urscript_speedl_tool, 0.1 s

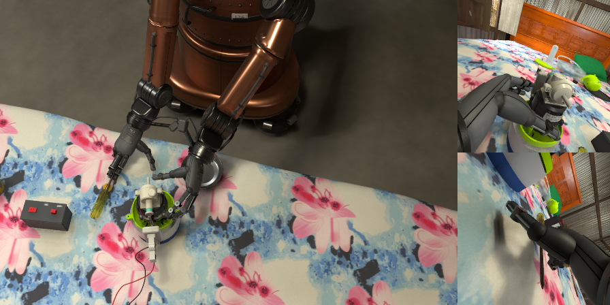R -268 1281 616, -30 94 -18, -41 -30 -86, 42, tips 90 38 56, 18 93 103, 3 94 103, -8 32 49. L -143 1134 464, -87 35 -35, -37 1 93, 81, tips 13 11 103, 18 -89 104, 3 -90 105, -11 -90 102. Camera 1273, 1 89 45, 100 -1 0

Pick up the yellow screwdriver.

speedl(in_tool([0.022, -0.153, -0.047, 0.03, -0.04, 0.13]), a=5) # right
rq_move(175) # right
set_thumb([0.000, 0.000, 0.000]) # right
set_index([0.000, 0.000, 0.000]) # right
set_middle([0.000, -0.042, 0.015]) # right
set_ring([0.000, 0.000, 0.000]) # right
speedl(in_tool([0.017, 0.005, 0.046, 0.00, 0.00, 0.00]), a=5) # left
rq_move(0) # left
set_thumb([0.000, 0.000, 0.000]) # left
set_index([0.000, 0.000, 0.000]) # left
set_middle([0.000, 0.000, 0.000]) # left
set_ring([0.000, 0.000, 0.000]) # left
